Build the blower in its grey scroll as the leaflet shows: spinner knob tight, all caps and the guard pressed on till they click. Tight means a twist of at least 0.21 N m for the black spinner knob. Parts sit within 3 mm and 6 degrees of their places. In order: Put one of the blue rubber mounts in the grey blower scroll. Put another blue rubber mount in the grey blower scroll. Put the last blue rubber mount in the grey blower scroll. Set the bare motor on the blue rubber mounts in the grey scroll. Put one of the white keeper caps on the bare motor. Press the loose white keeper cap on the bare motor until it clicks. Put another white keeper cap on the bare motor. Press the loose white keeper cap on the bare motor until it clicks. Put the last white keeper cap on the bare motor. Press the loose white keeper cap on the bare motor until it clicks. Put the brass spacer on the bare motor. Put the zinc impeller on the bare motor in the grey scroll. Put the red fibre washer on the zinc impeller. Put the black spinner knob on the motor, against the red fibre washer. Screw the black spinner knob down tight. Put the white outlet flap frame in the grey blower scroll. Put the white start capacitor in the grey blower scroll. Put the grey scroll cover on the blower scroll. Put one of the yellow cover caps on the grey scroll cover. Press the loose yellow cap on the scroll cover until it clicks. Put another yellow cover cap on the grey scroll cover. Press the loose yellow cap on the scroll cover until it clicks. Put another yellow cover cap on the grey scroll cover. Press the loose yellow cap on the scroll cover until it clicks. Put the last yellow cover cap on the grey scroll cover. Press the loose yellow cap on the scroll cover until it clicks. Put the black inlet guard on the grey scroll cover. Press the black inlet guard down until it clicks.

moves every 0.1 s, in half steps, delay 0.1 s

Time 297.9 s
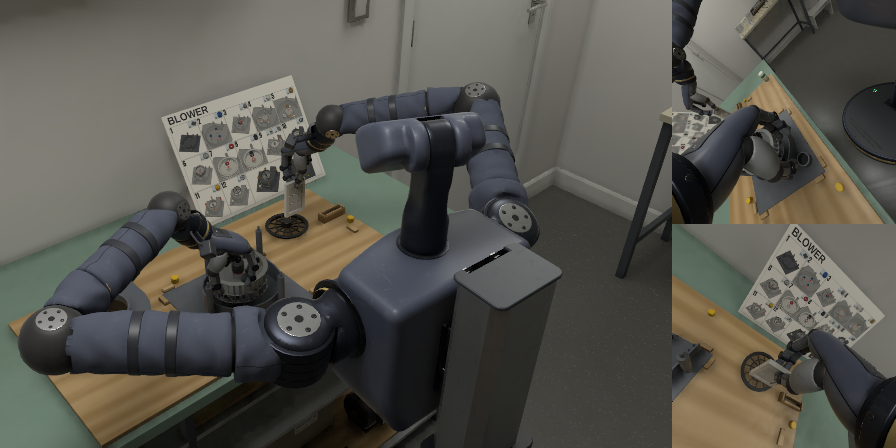C535 R475720610497600497432500573004t515539624i523558625m506558625r490543556l478542551e572654583 L453717511499600500420499441040t515481624i524426625m506425625r490459566l478461560e405672425

R422488425
R422486425497500503500e427484480
R422486425497500503500e424486475
R427498430497500503500e428498476
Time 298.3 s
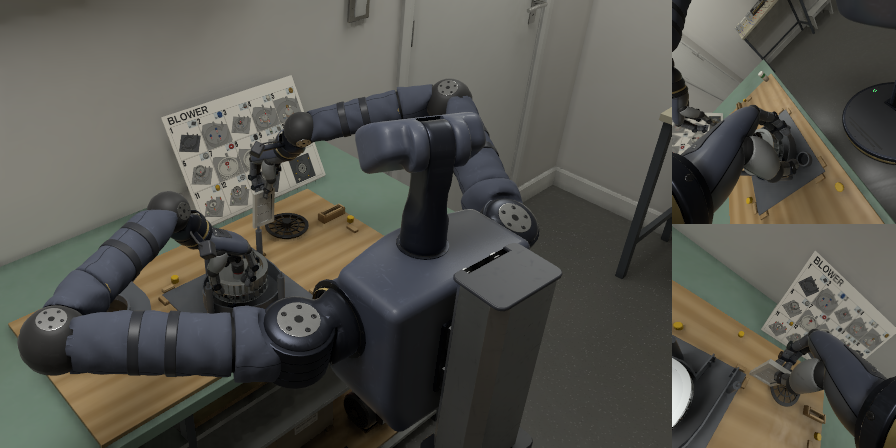C535 R455717592495600495432500573004t515539624i523558625m506558625r490543556l478542551e552650578 L453717511499600499420499441040t515481624i524426625m506425625r490459566l478461560e405672425

R437516439e435506478
R463532466e458512487
R486538488e480516497
R500524500
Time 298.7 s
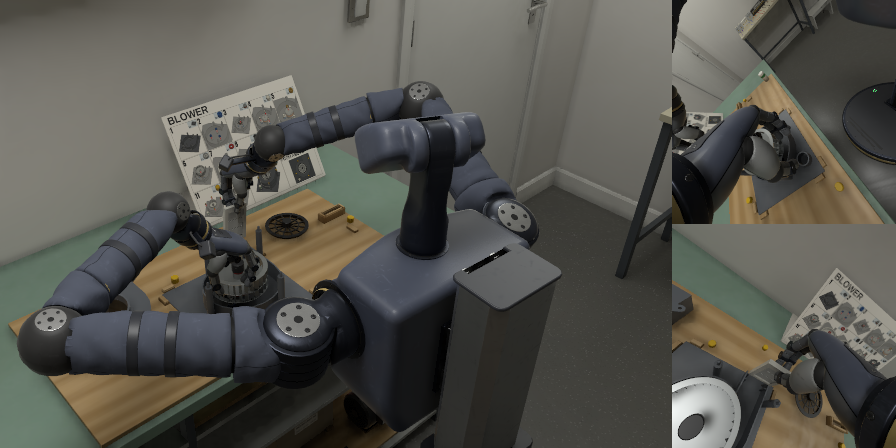C535 R444720581494600494432500573004t515539624i523558625m506558625r490543556l478542551e543652575 L453717511499600500420499441040t515481624i524426625m506425625r490459566l478461560e405672425

R502508500
hold
R500500500
hold
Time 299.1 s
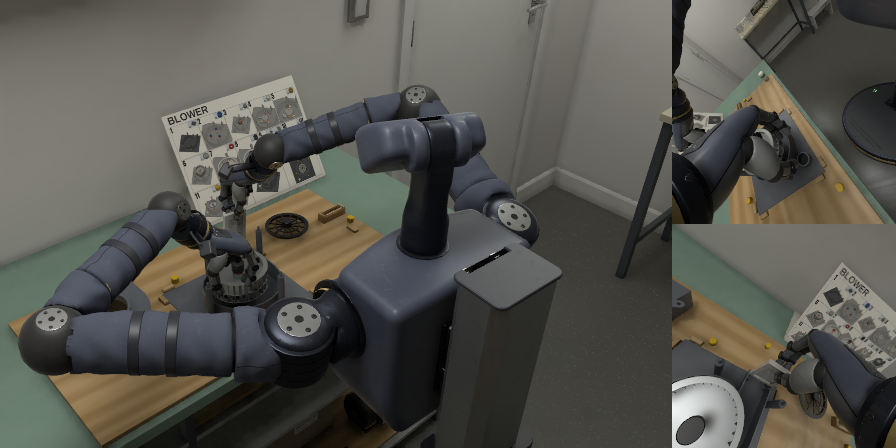C535 R444723581494600494432500573004t515539624i523558625m506558625r490543556l478542551e542653575 L453717511499600500420499441040t515481624i524426625m506425625r490459566l478461560e405672425

R504504501500498500500
R504506499
R502508499500498502500
R500508498
